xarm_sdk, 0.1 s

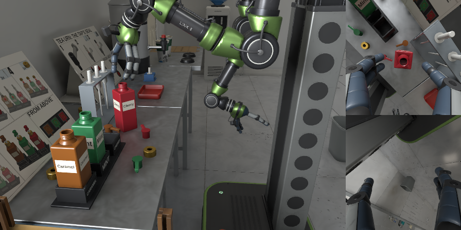R 17 -206 605, -65 -15 -75, 69 -52 -50, 126, tips 0 -75 146, 12 74 147, -12 74 147. L 509 205 979, 19 19 -96, 70 -71 0, 80, tips 0 49 145, 12 -48 146, -12 -48 147. Base. Camera 239 1055 1217, 12 -91 -41, -99 -12 -2
right.set_servo_cartesian([17.2, -205.9, 604.9, -146.1, 26.0, 69.8])
right.set_gripper_position(850)
right.move_thumb(0.0, -74.9, 145.6)
right.move_index(11.5, 73.7, 146.7)
right.move_middle(-11.5, 73.7, 146.7)
left.set_servo_cartesian([508.7, 205.0, 978.8, -179.7, -15.6, 44.7])
left.set_gripper_position(537)
left.move_thumb(0.0, 48.9, 145.0)
left.move_index(11.5, -47.9, 146.5)
left.move_middle(-11.5, -47.9, 146.5)
base.move(0.0, 0.0, 0.0)

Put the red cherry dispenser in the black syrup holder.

right.set_servo_cartesian([17.1, -205.6, 605.0, -146.1, 26.1, 69.8])
right.move_index(11.5, 73.6, 146.8)
right.move_middle(-11.5, 73.6, 146.8)
left.set_servo_cartesian([508.1, 202.2, 977.4, -179.9, -15.2, 44.0])
left.set_gripper_position(544)
left.move_thumb(0.0, 49.6, 144.9)
left.move_index(11.5, -48.3, 146.5)
left.move_middle(-11.5, -48.4, 146.5)
